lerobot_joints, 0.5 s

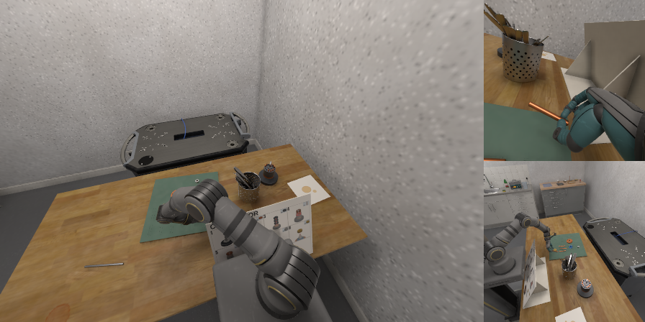R joints -37 62 10 81 141 -81 16, 409 175 73, 34 -27 -90, -51 -86 7, 0, tips 15 31 90, 16 46 92, 6 38 52. Torso joints 593. Base. Camera 17 136 817, 67 -21 -71, -30 -95 0
{"j1.pos": -36.6, "j2.pos": 62.4, "j3.pos": 10.4, "j4.pos": 81.2, "j5.pos": 140.7, "j6.pos": -80.6, "j7.pos": 15.5, "grip.pos": 0, "thumb_x.pos": 14.7, "thumb_y.pos": 30.9, "thumb_z.pos": 90.2, "index_x.pos": 16.0, "index_y.pos": 46.4, "index_z.pos": 91.8, "middle_x.pos": 5.6, "middle_y.pos": 38.0, "middle_z.pos": 52.3, "t1.pos": 592.9, "forward.pos": 0.0, "left.pos": 0.0, "turn_left.pos": 0.0}

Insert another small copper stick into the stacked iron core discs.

{"j1.pos": -29.9, "j2.pos": 45.2, "j3.pos": 7.2, "j4.pos": 97.0, "j5.pos": 124.4, "j6.pos": -76.8, "j7.pos": -7.6, "grip.pos": 0, "thumb_x.pos": 16.0, "thumb_y.pos": 35.9, "thumb_z.pos": 88.0, "index_x.pos": 16.7, "index_y.pos": 41.7, "index_z.pos": 89.3, "middle_x.pos": 5.7, "middle_y.pos": 38.0, "middle_z.pos": 52.2, "t1.pos": 592.9, "forward.pos": 0.0, "left.pos": 0.1, "turn_left.pos": 0.0}
